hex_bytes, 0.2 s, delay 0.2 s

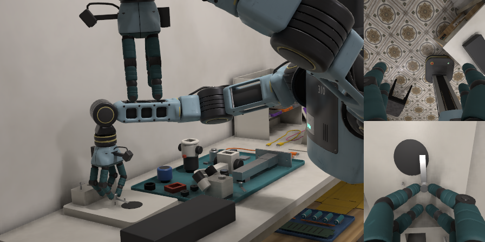R -223 511 1543, 0 100 0, -61 0 -80, 10, tips 19 -13 131, 19 13 131, -19 10 130, -19 -9 130. L -69 137 947, 0 100 0, -11 0 99, 112, tips 19 66 131, 19 -66 131, -19 -66 131, -19 66 131. Base. Camera 567, -1 20 98, 100 5 0

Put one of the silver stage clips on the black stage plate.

800800800800800800FFF80080080080081080A80080E805800800800800800800800800800000800800800800800800800800800800800800800800800
